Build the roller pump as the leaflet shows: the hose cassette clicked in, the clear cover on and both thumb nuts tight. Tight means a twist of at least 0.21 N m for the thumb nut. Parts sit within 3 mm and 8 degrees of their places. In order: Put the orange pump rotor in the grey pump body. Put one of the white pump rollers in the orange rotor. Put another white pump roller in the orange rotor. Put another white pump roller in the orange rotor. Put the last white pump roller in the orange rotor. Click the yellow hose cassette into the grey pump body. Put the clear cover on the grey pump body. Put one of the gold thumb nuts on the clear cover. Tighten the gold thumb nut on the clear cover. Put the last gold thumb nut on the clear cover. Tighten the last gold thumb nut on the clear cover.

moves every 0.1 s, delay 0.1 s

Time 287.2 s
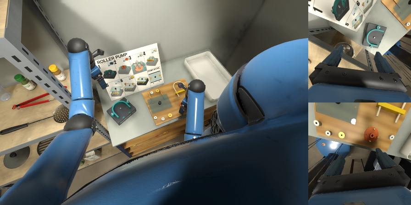C562 R550696347500600505567496574094e541652266 L425658366500600501574501432094e437620289

hold
R500500500499493500500 L506500500500501500500
R500501501497482499495 L516502499500503500500
R501503501495472499500 L527504498501506499500
R501504501493465500491 L536506497501508498500
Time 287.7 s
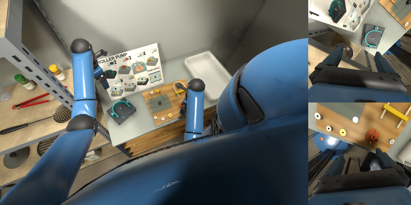C562 R550697347500600501546499589089e542652269 L431659366500600502570501429094e440621288

R501504502493461500500 L540508495501509498500
R501504502493460501497 L540510493501510498500
R501503503494460502500 L537513488502510497500
R501503503495460502497 L534515483502509496500
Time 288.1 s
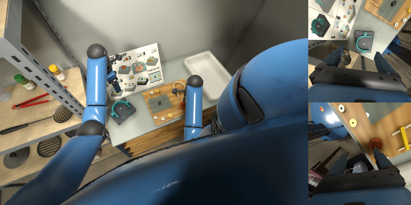C562 R550699349501600491487509599082e542652275 L449664363504600504559501419094e446627283

R501503502496460502500 L530517477502509495500
R501503502497460503496 L525518473503509494500
R501503503497460503500 L520518469504509494500
R501504504497460503497 L517517466504508493500
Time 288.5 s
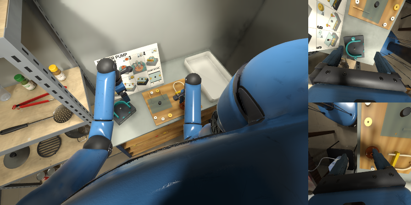C562 R551700350504599487431513572075e542652279 L460672351513599508547501412094e449637270

R501504504498460503500 L514516464503507493500
R501503504499459503497 L512513463503507493500
R501504504500459502500 L512510463503507493500
R502504504500459501496 L511508461504507494500
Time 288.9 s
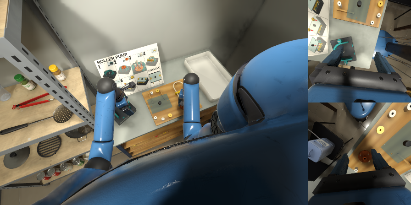C562 R551702352508599489402510517069e542652279 L466678335524596511537501407094e449646253

R502504505500460500500 L510505460504507494500
R502504505501460500497 L510503460503507494500
R501503505501459499500 L509500460503506494500
R501503505501459497497 L509498460504505493500
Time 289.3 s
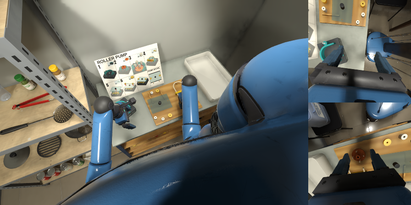C562 R552704354514599496411511456062e542652277 L471679317534593514528504404094e448651234

R502504506502460495500 L506495460504505493500
R502504506502460494496 L503492460504504494500
R502503506502460493500 L494490465504499494500
R502502506503461492497 L481489472504493495500
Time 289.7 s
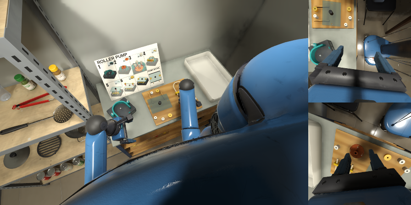C562 R553706357521597510454518413055e542652272 L471676300543588519525509404094e447652214

R502503507503461489500 L470490479504489496500
R501503507503461487497 L464491485503486497500
R501502507503462485500 L462492489502484498500
R502502507503464483497 L461493490502483499500
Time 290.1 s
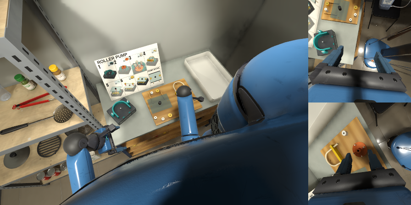C562 R554707360528592528515525404049e542652264 L456671292542584533545512411094e453650202

R502502507504465481500 L460493490502482500500
R502502507504465480497 L460494489502482500500
R502501507503468479500 L463495490502483500500
R501501506503472478500 L468495492501485500500
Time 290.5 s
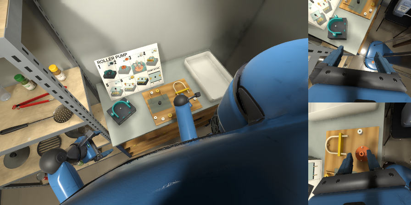C562 R554708364534580549567516428043e544651256 L439668287533582546567514427094e462648199

R500501505503478481500 L474497494501489500500
R501501504502485486500 L481498496501492500500
R501500502501491492500 L489499498500495501500
R500500500501497497503
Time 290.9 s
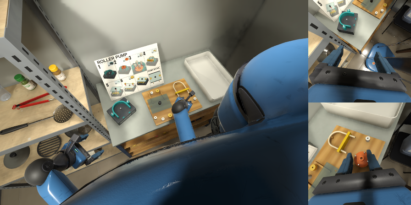C562 R555708365537571560585500448043e545650252 L431667285527582551575515436094e465648200

hold
hold
hold
R500500500500500500496
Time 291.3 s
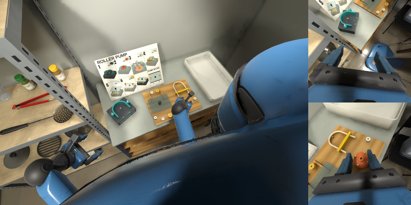C562 R555708365537570561585500448046e545650252 L431667285526582551576515436094e465648200

hold
hold
R502509503500500501490
R503519505500500501492
R503521504
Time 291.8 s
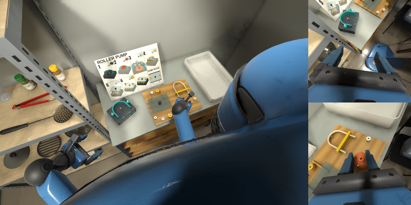C562 R555712366537570561585500448034e544650254 L431667285526582551576515436094e465648201

R502519502500500500497
R501515501
R500511500
R500506499
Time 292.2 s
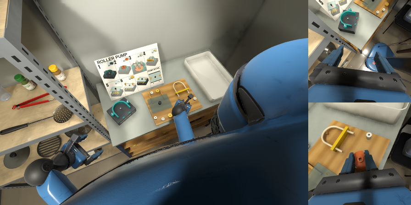C562 R556719367537570561585500448031e544651256 L431667285526582551576515436094e465648200

hold
hold
R500499500500500500469
hold
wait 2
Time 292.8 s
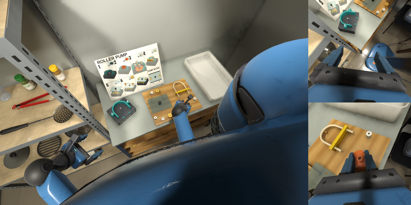C562 R556720367537570561585500448025e544651256 L431667285526582551576515436094e465648200

R500500500
hold
hold
hold
R497487500
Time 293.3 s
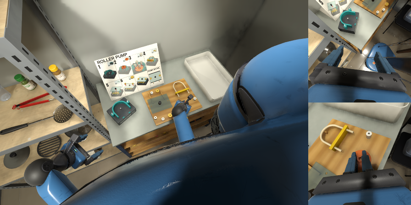C562 R556720367537570561585501448017e544651257 L431667285526582551576515436094e465648201

R491475500500498500500
R474477498500492500500
R456484496500487499500
R447488495500484500500
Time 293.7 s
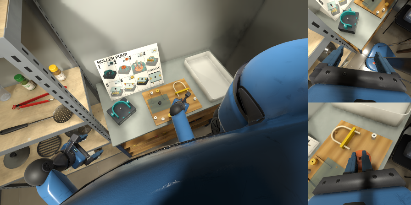C562 R545711366531570565591500458017e547650253 L431667285526582551576515436094e465648200

R445491495500483501500
R444492495500483501500
R443491495500482500500
R443491495500482500500
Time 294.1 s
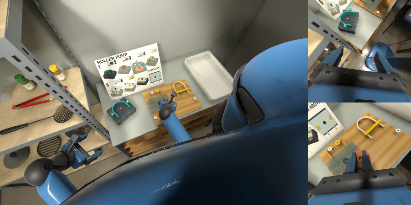C562 R520706363513570570598500482017e552650254 L431667285526582551576515436094e465648200

R443491495500483501500
R443491494499483501500
R443491494499482500500
R443491494500482500500
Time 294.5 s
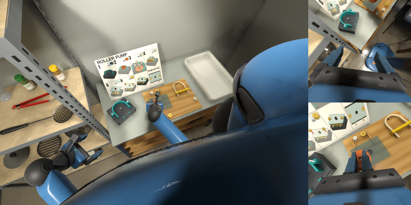C562 R495702361495570571600499508017e552651261 L431667285526582551576515436094e465648200

R442491494500483501500
R443491493500483501500
R443491493500482501500
R443491493500482501500
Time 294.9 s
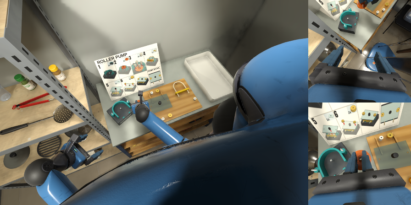C562 R470699358476570567594500534017e546652268 L431667285526582551576515436094e465648200

R444492493500483500500
R448497493499484500500
R455504494499486500500
R472511496500491501500
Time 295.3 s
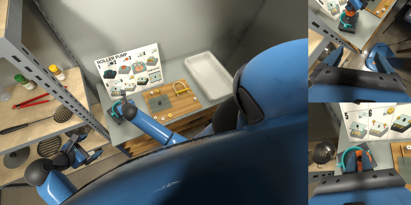C562 R447698355461571559584500555017e537652276 L431667285526582551576515436094e465648200

R488514498500496501500
R497510499
R500503500
hold
